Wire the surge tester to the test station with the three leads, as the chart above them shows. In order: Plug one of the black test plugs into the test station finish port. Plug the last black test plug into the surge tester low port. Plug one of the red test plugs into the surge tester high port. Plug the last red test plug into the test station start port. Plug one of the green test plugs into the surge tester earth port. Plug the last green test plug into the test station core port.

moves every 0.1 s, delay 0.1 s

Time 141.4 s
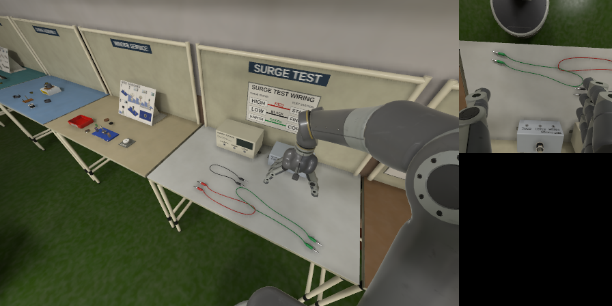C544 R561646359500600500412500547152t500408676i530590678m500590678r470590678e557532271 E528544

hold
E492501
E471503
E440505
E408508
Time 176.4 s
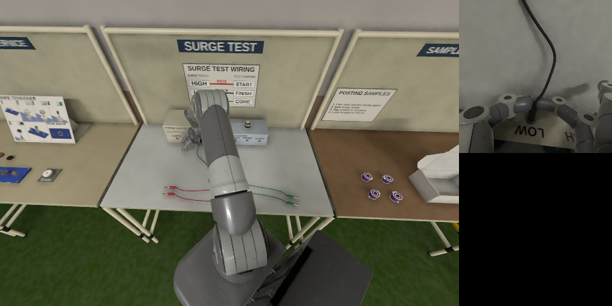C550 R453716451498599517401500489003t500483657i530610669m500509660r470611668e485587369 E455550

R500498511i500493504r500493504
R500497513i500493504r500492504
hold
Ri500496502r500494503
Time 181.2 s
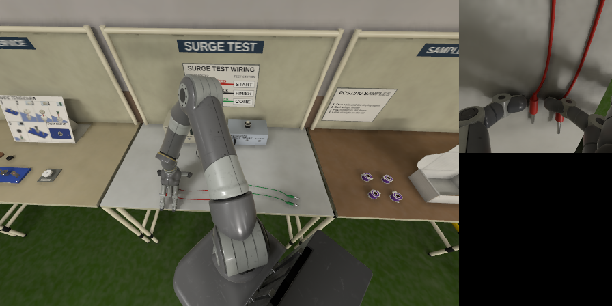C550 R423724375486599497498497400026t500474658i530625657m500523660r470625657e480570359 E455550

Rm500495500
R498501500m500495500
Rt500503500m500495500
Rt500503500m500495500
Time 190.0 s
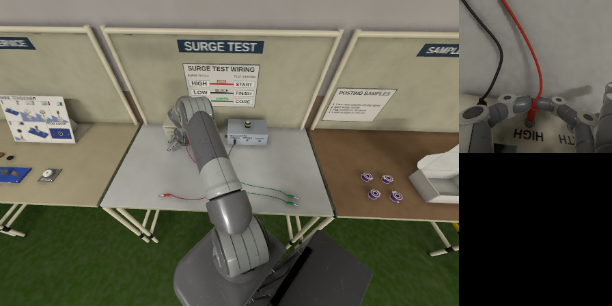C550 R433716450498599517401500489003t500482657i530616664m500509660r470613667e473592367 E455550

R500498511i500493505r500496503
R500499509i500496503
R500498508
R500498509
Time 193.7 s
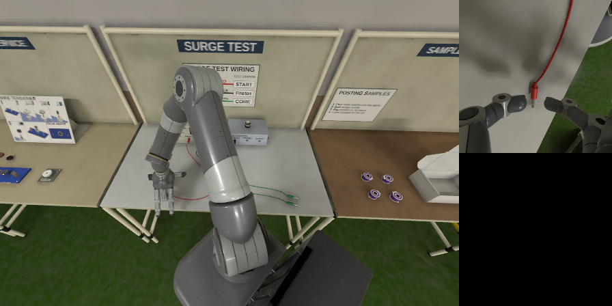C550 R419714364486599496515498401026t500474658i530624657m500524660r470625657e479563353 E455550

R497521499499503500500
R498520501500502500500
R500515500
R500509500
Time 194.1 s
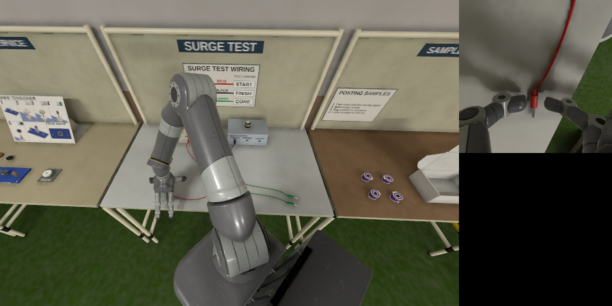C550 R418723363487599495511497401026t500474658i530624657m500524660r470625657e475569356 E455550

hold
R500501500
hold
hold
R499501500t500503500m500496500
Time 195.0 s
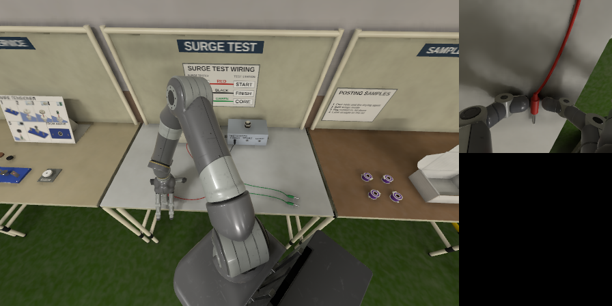C550 R417724363487599496511497401017t500478657i530624657m500518660r470625657e474569356 E455550

Rm500495500
Rt500503500m500495500
Rt500503500m500495500
Rt500499500m500499500
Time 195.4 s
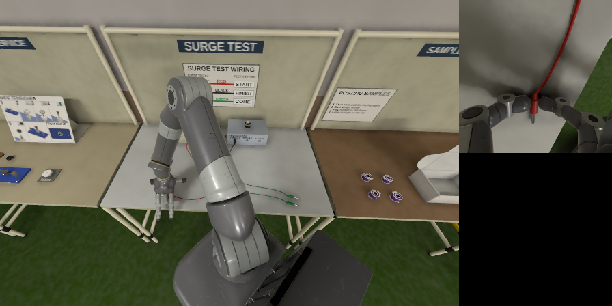C550 R417724363487599496511497401009t500481657i530624657m500514660r470625657e474569356 E455550

Rt500503498i500497503m500494496r500497503
Rt500507496i500493506m500487492r500493506
Rt500510494i500493506m500483489r500493506
Rt500510495i500492506m500485491r500492506
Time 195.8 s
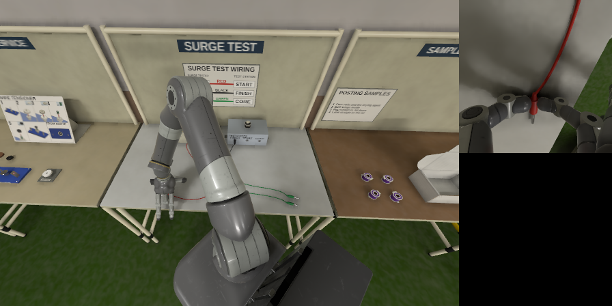C550 R417724363487599496511497401007t500481657i530619662m500511658r470619662e474569356 E455550

Rt500511495i500492506m500484492r500492506
Ri500508493r500508493
Ri500510492r500510492
Ri500510492m500484491r500509492
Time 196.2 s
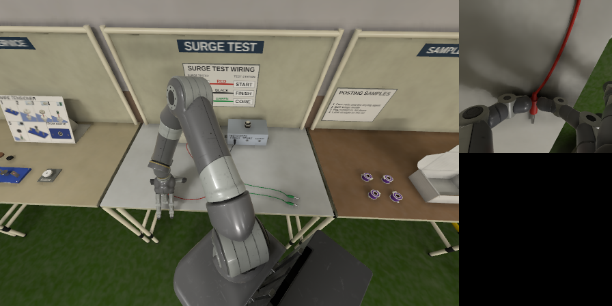C550 R417724363487599496511497401006t500482657i530621660m500511659r470622660e474569356 E455550

Ri500505496r500505496
hold
Ri500501499
Ri500502498
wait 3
R501493500
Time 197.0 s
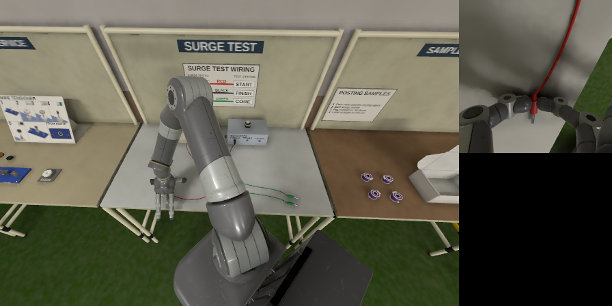C550 R417724363487599496511497401006t500482657i530627655m500511659r470627655e474569356 E455550

R504485502
R513477509500503500500
R525474516500507500500
R536478524500512500500
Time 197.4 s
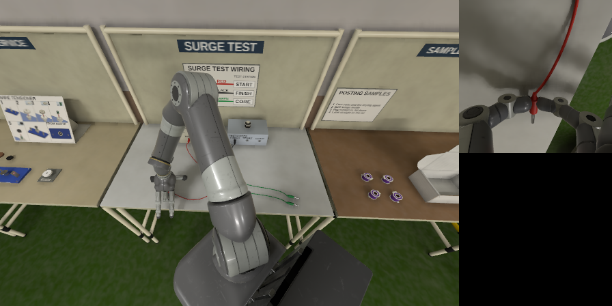C550 R422717366486599497508498400006t500482657i530627655m500511659r470627655e483562354 E455550

R544485529499518500500
R547491531500521500500
R549495530500522500500
R549497529500523500500
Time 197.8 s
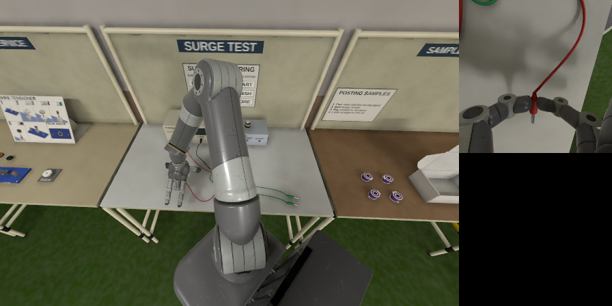C550 R441711379486599501480498402006t500482657i530627655m500511659r470627655e497557352 E455550

R549498529500523499500
R549498529500522499500
R549498528501522499500
R552499528501523499500
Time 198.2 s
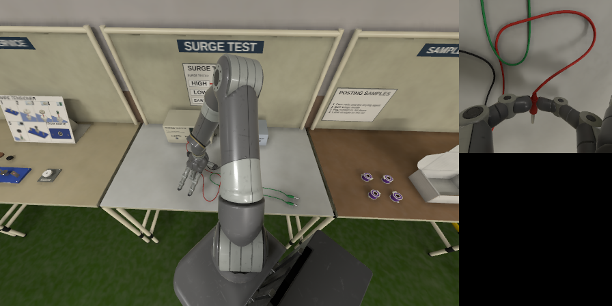C550 R463710392487599505447498415006t500482657i530627655m500511659r470627655e508555352 E455550

R552500528500523499500
R551501528500522500500e519503501
R550502528501522500500
R550502528501522499500
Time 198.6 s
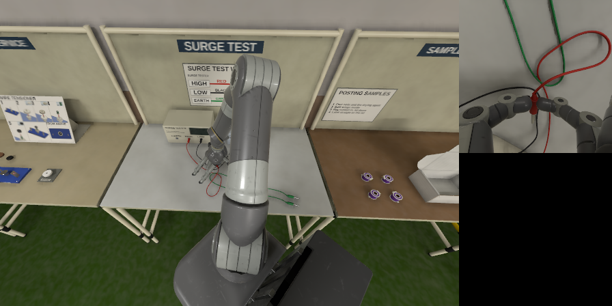C550 R487710405490599510421498439006t500482657i530627655m500511659r470627655e517557352 E455550

R549502529500522499500
R549502530500523499500
R549502531500523499500
R546502533501522499500
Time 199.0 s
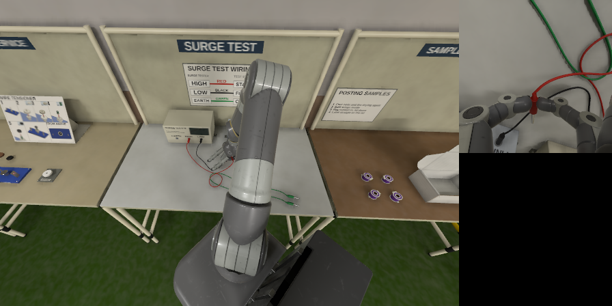C550 R509711418495599512404499471006t500482657i530627655m500511659r470627655e525561355 E455550

R542505533501521499500
R533508533500517499500
R522509530500512499500
R512507523501506499500
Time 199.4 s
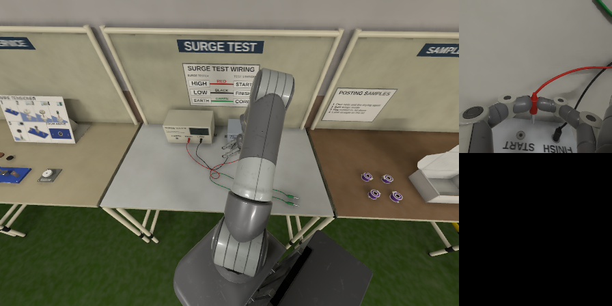C550 R526714432499599512400499500006t500482657i530627655m500511659r470627655e528571360 E455550

R504504515
R502501507
hold
R500500500
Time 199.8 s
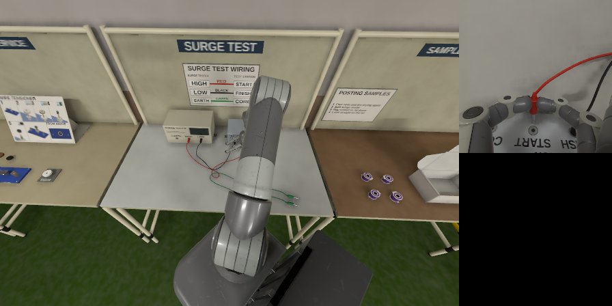C550 R528715438500599513400500503006t500482657i530627655m500511659r470627655e528574362 E455550

hold
hold
R500500502
R500499504
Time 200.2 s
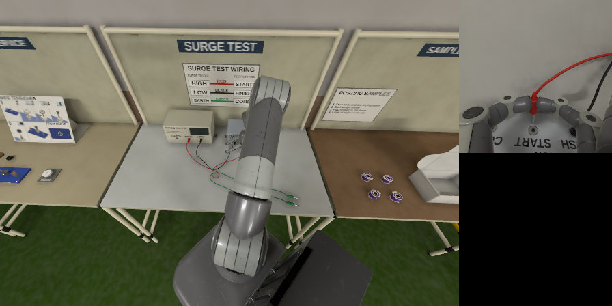C550 R528715439500599513400500503006t500482657i530627655m500511659r470627655e528574362 E455550

R499499505500500501500
R499499505
R499499505500499500500
R499499505
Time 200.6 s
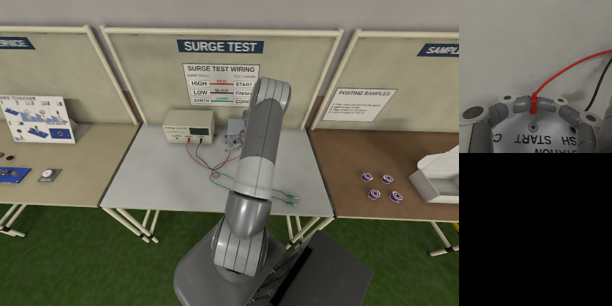C550 R528715441500599513400499502006t500482657i530627655m500511659r470627655e528575363 E455550

R499499505
R500499505
R500500505
R499500505
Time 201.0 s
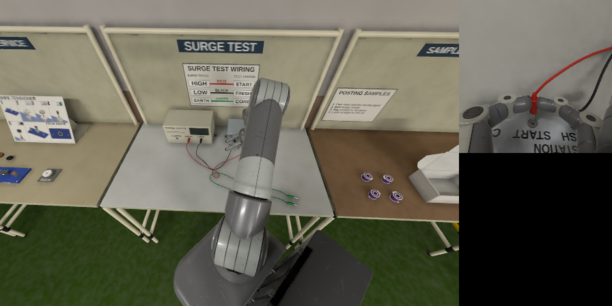C550 R528715443500599513400499502006t500482657i530627655m500511659r470627655e528576364 E455550

R499500505
R500499505
R501499504
R500500504501499500500
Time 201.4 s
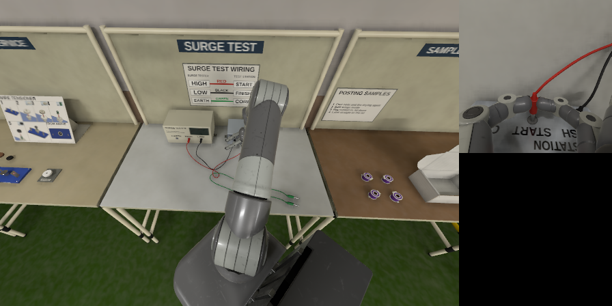C550 R528715445500599513400499502006t500482657i530627655m500511659r470627655e528578364 E455550

R500500505501497500500
R500499506500496500500
hold
R500500502500499500500
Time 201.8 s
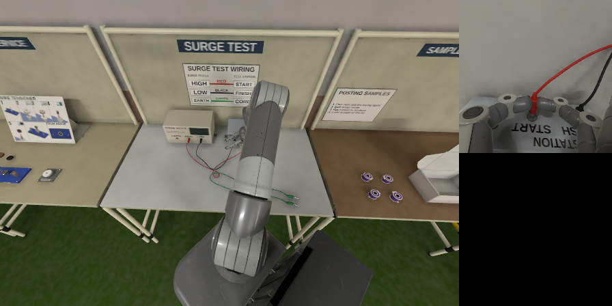C550 R528715447499599513400499498006t500482657i530627655m500511659r470627655e528579365 E455550

hold
hold
R500501501t500505498i500501499m500492496
Rt500499500i500501500m500499500
Rt500498500m500501500
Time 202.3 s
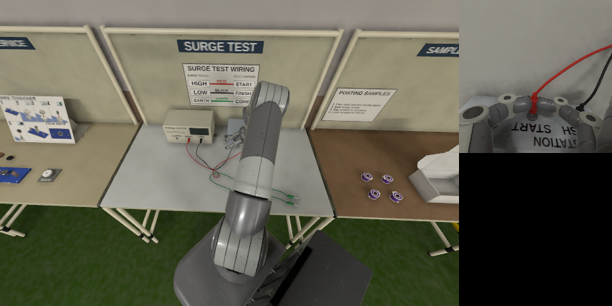C550 R528715447499599514400499498006t500482657i530627655m500512659r470627655e529579365 E455550

R500501500t500497500m500502500
R501501496501498500500t500497499m500503499
R501501491501496500500t500496500i500499501m500506500
R501502490502494500500m500507500r500499501
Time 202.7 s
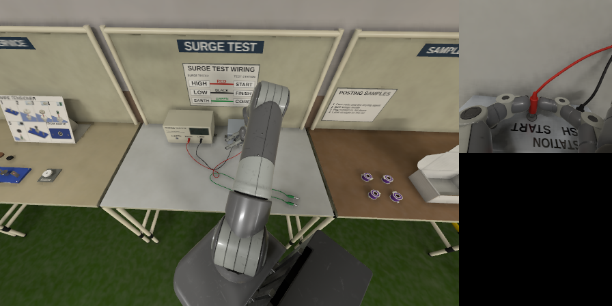C550 R528715446499599515400499496013t500479657i530627655m500515659r470627655e530578364 E455550

R500503492503493500500t500499501i500498502
R500502496m500502501r500499501
Rr500499501
Rt500501500
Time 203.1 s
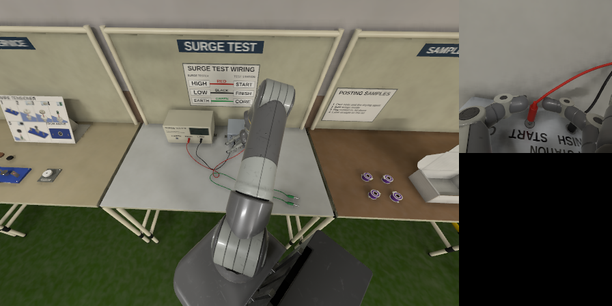C550 R528716443498598517401500489020t500477658i530625657m500520660r470625656e531576363 E455550

hold
Rt500505500m500496500
R500500499m500495500
Rt500504500m500495500
Rt500504500m500495500
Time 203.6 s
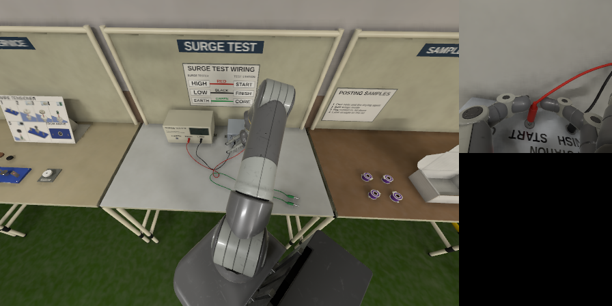C550 R528716443498598517401500489012t500481658i530625657m500516660r470625657e531576363 E455550

Rm500495500
R499500501t500503500m500494499
Rt500499500m500494499
Rm500494499
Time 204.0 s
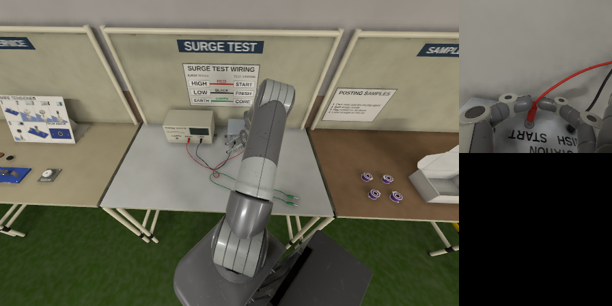C550 R528716443498599517401500489006t500483658i530625657m500512661r470625657e531576363 E455550

R500500501m500497499
R500501503t500506497i500498502m500492495r500498502
R500501506t500511494i500494505m500485490r500495505
R501500507t500514493i500491508m500480487r500492507
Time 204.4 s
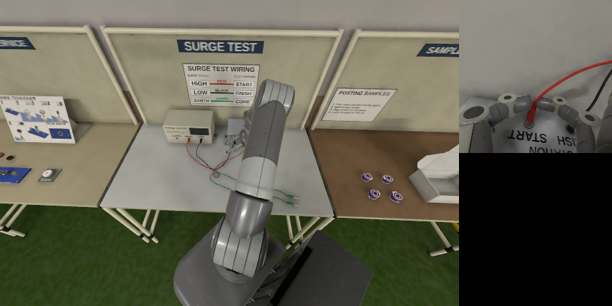C550 R528716444498599517401500489003t500484657i530623659m500510659r470623659e531577363 E455550

R501499509i500492506r500492507
R500499511i500492506r500492506
R500498513i500492506r500492506
R500498513i500492505r500493505
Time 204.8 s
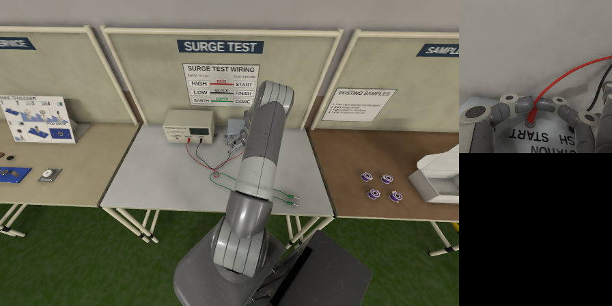C550 R528716446498599517401499489001t500485657i530613667m500510659r470613667e531578364 E455550

R500498512i500492505r500493505
R500498511i500494504r500496502
R500498511i500493504
R500497513i500495503r500501500
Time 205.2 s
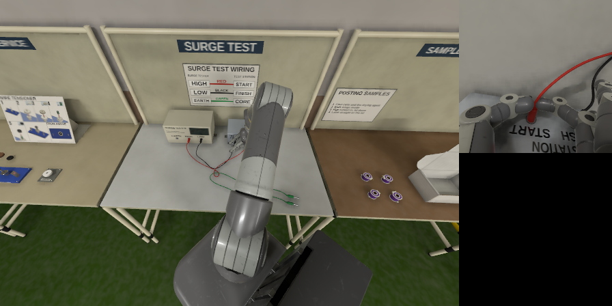C550 R528716448498599517401499490001t500485657i530604672m500510659r470604673e531580365 E455550

R500497515i500498501
Ri500498501
R500497515r500499500
Rr500496502
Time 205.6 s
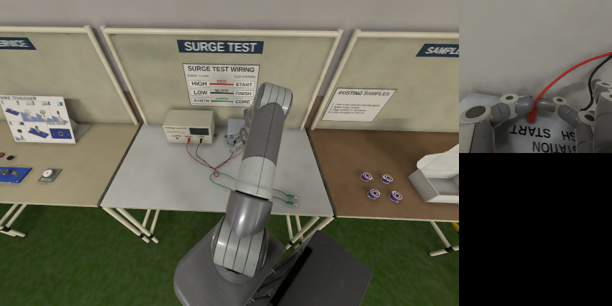C550 R528716448498599517401499490001t500485656i530601674m500510659r470607671e531580366 E455550

Ri500498501r500495503
R500502502500500500500r500495503
hold
hold
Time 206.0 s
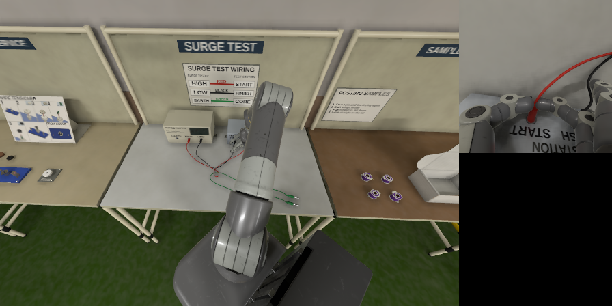C550 R528717447498598517400499491001t500485656i530600675m500510659r470601674e531579364 E455550

Ri500498500
hold
Ri500498501
Ri500497502
R500500502t500510495i500499501m500483490r500501499
R500500499t500502498i500510494m500494495r500510494
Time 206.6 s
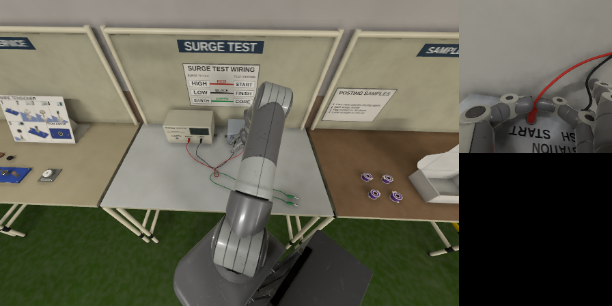C550 R528717447498599517400499491001t500485656i530597676m500510659r470600675e531579365 E455550

R501497497t500493501i500517490m500508500r500519487
R501491494t500489501i500525483m500513501r500520486
R504484484499502500500t500489501i500517488m500514501
R508479470499507500500t500494501i500511491m500511501r500508493
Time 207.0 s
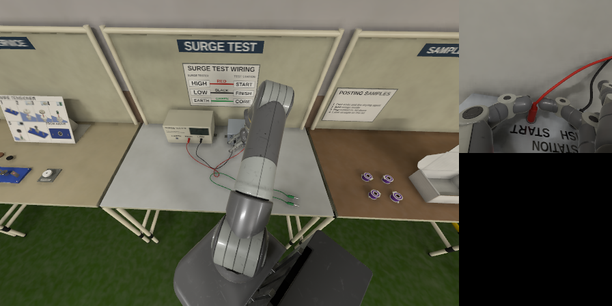C550 R529714444498599517400499491018t500478657i530618663m500519660r470620661e531574361 E455550

R512480458500514500500m500503500
R517485450500523500500i500502498m500499500
R521491447499529500500r500504496
R524496447498532501500
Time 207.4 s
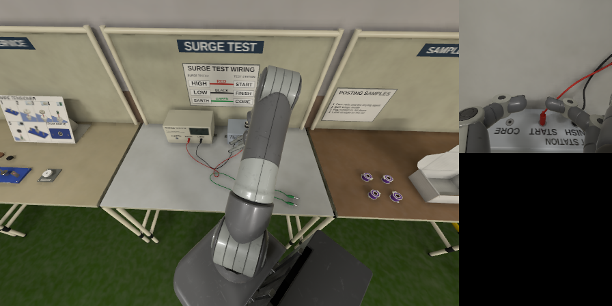C550 R536706425502598517402499518027t500474658i530625657m500525660r470621660e528559351 E455550

R526498448498533501500
R528498448499533500500
R529499448499533500500
R530500447499533500500
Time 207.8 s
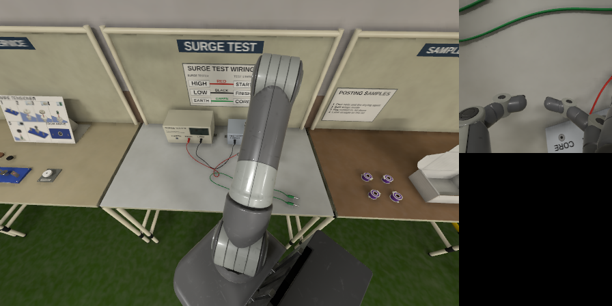C550 R547705401509599513424498565027t500474658i530625657m500524660r470622660e525551344 E455550

R531501448499533500500
R530503449499533500500
R530505449499533500500
R529507449499532501500
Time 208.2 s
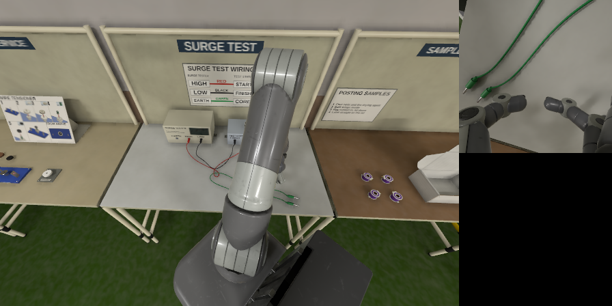C550 R561706378513599507466498594027t500474658i530625657m500524660r470622660e527547340 E455550

R527509452500532501500
R522511459500531500500
R515511469499526500500
R510508480499518500500
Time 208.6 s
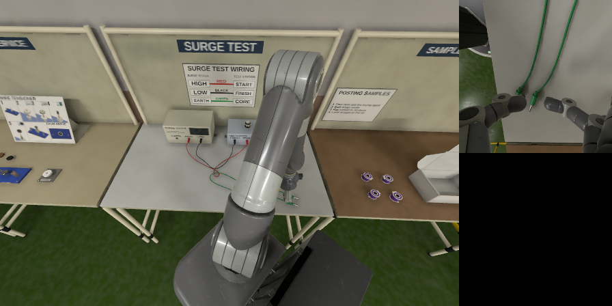C550 R572710358514599501515497599027t500474658i530625657m500524660r470622660e534549340 E455550

R506505489500510499500
R502502495500504499500
hold
hold
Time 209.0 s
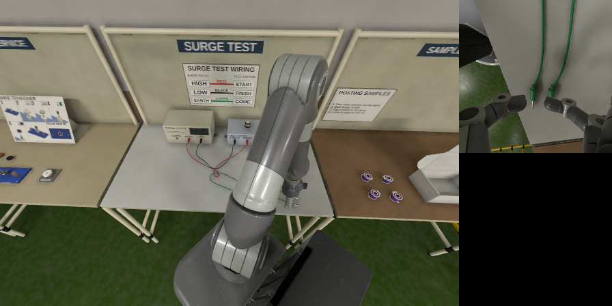C550 R574712353514599498528497596027t500474658i530625657m500524660r470622659e535550340 E455550

hold
R500507500500499501500
R500515499500498501500
R500522498500498500500
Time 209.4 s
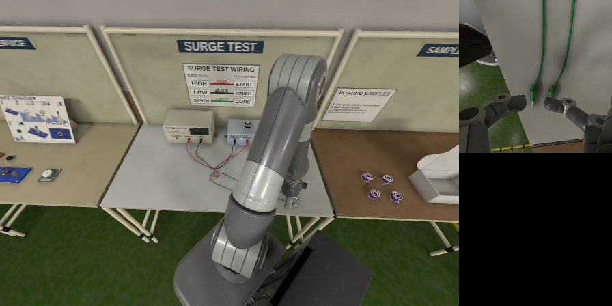C550 R574714353514599498527498596027t500474658i530625657m500524660r470622659e538552342 E455550

R499525498
R499519499500499500500
R500511500
R503505498
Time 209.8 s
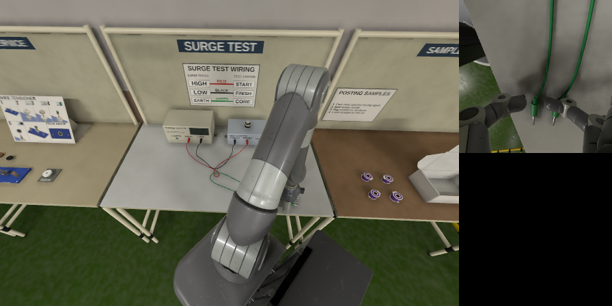C550 R574723353514599498525498597027t500474658i530625657m500524660r470622659e542559346 E455550

R506502497
R508502497
R508502498
R505502499
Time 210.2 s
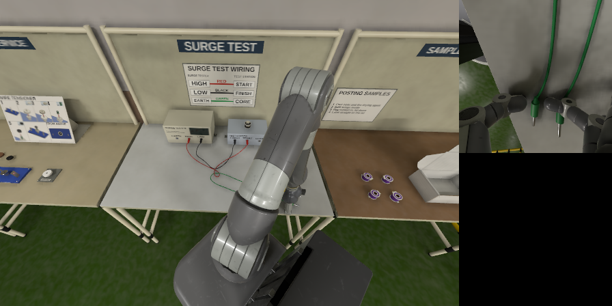C550 R576724352514599498525498597025t500475657i530625657m500523660r470622659e545560345 E455550

hold
Rm500500501
hold
Rt500502501m500497501r500503497
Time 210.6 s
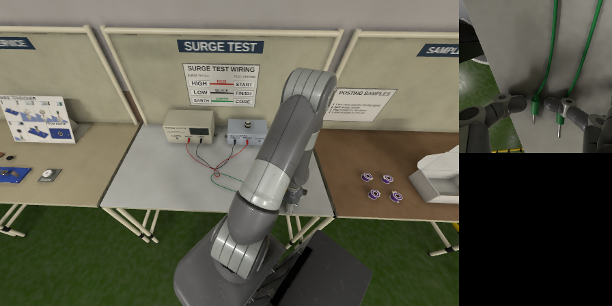C550 R577724352514599498525498597025t500475657i530625657m500523659r470622659e546560345 E455550

R501502500t500504501m500496501
Rm500495501
R501502500t500503501m500495501
Rt500503501m500495501
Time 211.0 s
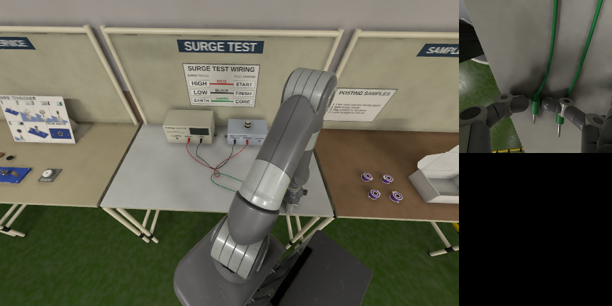C550 R577724352514599499525498597017t500479657i530625657m500519660r470621660e546560344 E455550

Rm500495500
Rt500503500m500495500
Rt500503500m500499500
Rt500503499i500498502m500494497r500502498
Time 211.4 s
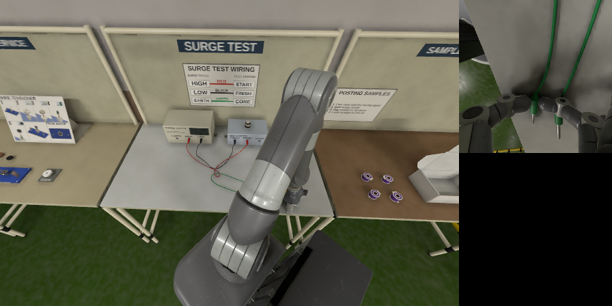C550 R577724352514599499525498597010t500481657i530625657m500514660r470621660e546560344 E455550

Rt500507496i500493506m500487493r500499501
Rt500510494i500493506m500481489r500495504
Rt500510495i500492506r500493506
Rt500510495i500492506r500492506
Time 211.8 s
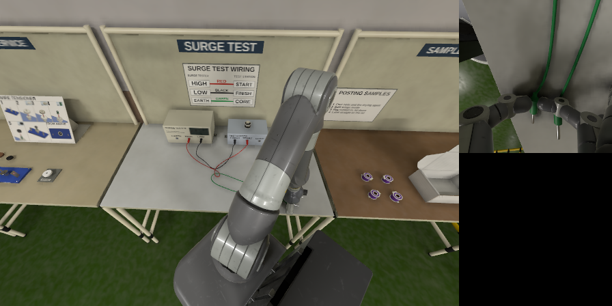C550 R578725352514599499525497597006t500483657i530622660m500512659r470617663e546560344 E455550

Ri500492506m500482490r500493505
Rt500511495i500492506r500496503
Rr500498501
R498498499
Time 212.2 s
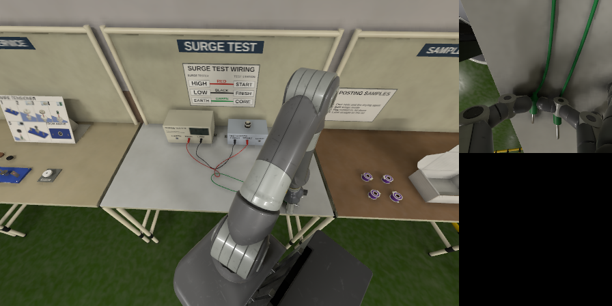C550 R578724352514599500525496597006t500483657i530619662m500512659r470610669e547559344 E455550

R497490500i500492506r500498501
R488481505499499500500t500511494i500492506m500481489r500496503
R475474514499496500500i500492505r500495503
R463474522499492500500i500492505r500497502
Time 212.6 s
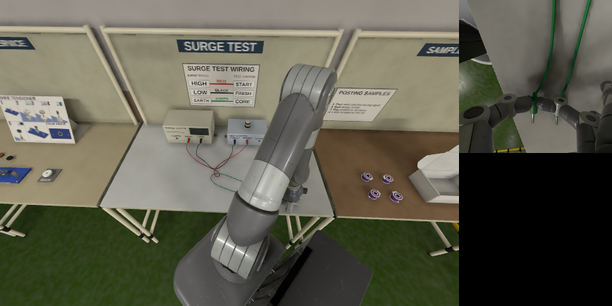C550 R573718354514599500524497597006t500483657i530611668m500512660r470607671e537553342 E455550

R453481527499488500500i500492505r500500499
R448489530499485500500i500492505r500500499
R444494530499483501500i500494503r500498501
R443496530499482501500r500494503
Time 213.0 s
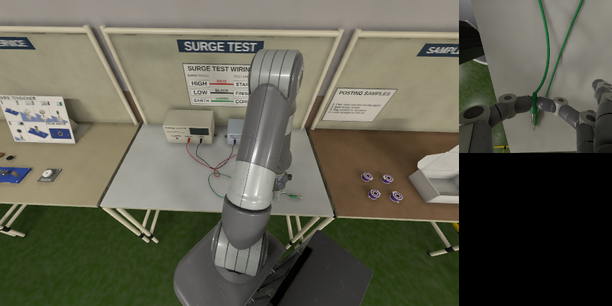C550 R553711366514599502504498600006t500483657i530601674m500512660r470604672e517548344 E455550

R444497530500481500500
R444498529500482500500i500497501
R443498528500482501500r500496501
R444498528500482501500
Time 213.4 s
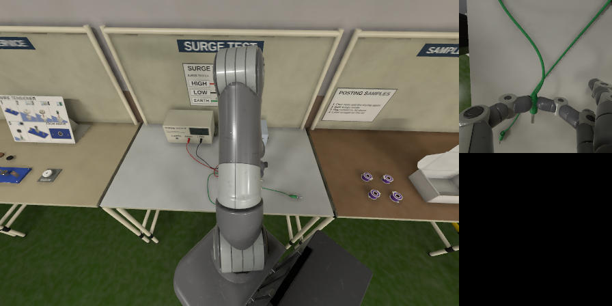C550 R527710379513599505476499597006t500483657i530597675m500512660r470598675e500549345 E455550

R445499527500482501500i500498501r500497501e466505500
R444500527500482500500e468507500
R444500527500482500500e473508500
R445500526500482501500e476508501
